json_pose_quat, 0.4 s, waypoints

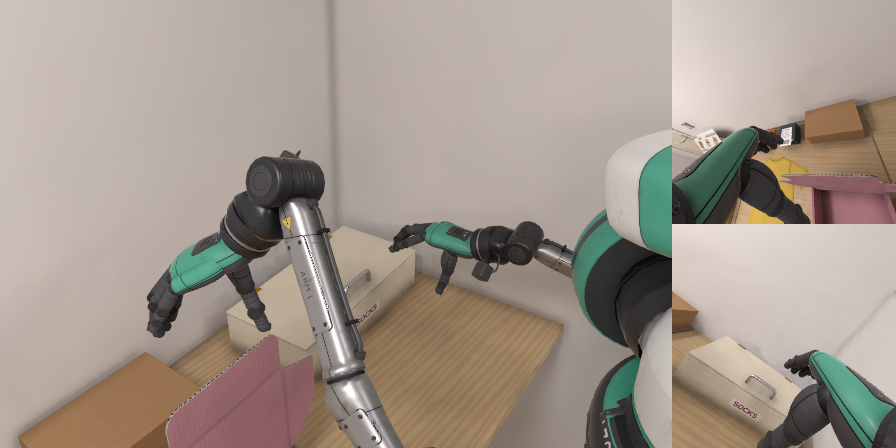R 317 -551 215, 47 -23 -85, 76 -38 53, 96, tips 16 -12 123, 21 105 124, 4 106 125, -13 107 122, -28 105 102. L 548 -95 430, 0 0 -100, -100 0 0, 96, tips 15 12 123, 21 -106 124, 4 -106 125, -13 -107 122, -28 -104 102. Base. Camera 300 486 913, 14 -85 -50, -99 -15 -3
{"right": {"position": [0.317, -0.551, 0.215], "rotation": [0.233, 0.817, 0.506, 0.146], "gripper": 0.096, "thumb": [0.016, -0.012, 0.123], "index": [0.021, 0.105, 0.124], "middle": [0.004, 0.106, 0.125], "ring": [-0.013, 0.107, 0.122], "little": [-0.028, 0.105, 0.102]}, "left": {"position": [0.548, -0.095, 0.430], "rotation": [0.001, 0.707, -0.707, -0.001], "gripper": 0.096, "thumb": [0.015, 0.012, 0.123], "index": [0.021, -0.106, 0.124], "middle": [0.004, -0.106, 0.125], "ring": [-0.013, -0.107, 0.122], "little": [-0.028, -0.104, 0.102]}, "base": [0.000, 0.000, 0.000]}

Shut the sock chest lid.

{"done": true}
